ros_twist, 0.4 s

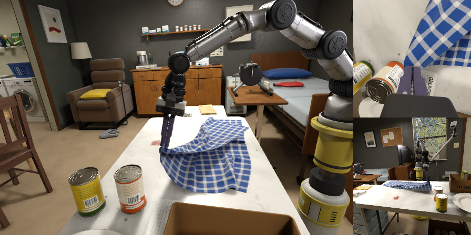R 602 192 153, 22 8 -97, -98 2 -22, 2. Camera 476 694 419, 16 -93 -34, -99 -14 -6

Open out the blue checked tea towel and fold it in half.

twist: {linear: {x: 0.119, y: 0.010, z: -0.139}, angular: {x: 0.06, y: -0.18, z: 0.06}}
gripper: {position: 0.000}
